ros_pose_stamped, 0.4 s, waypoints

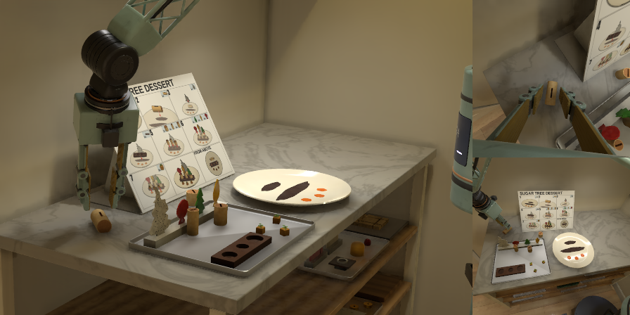R 967 330 72, 14 -31 -94, -91 -41 0, 47. Base. Camera 583 1933 608, 6 -96 -26, -100 -7 4
pose: {position: {x: 0.9669, y: 0.3302, z: 0.0724}, orientation: {x: 0.828, y: -0.533, z: 0.146, w: 0.096}}
gripper: {position: 0.0466}
base: {forward: 0.0000, left: 0.0000, turn_left: 0.000}

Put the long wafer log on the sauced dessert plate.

pose: {position: {x: 0.9672, y: 0.3291, z: 0.0582}, orientation: {x: 0.828, y: -0.533, z: 0.148, w: 0.094}}
gripper: {position: 0.0468}
base: {forward: -0.0002, left: 0.0000, turn_left: 0.000}
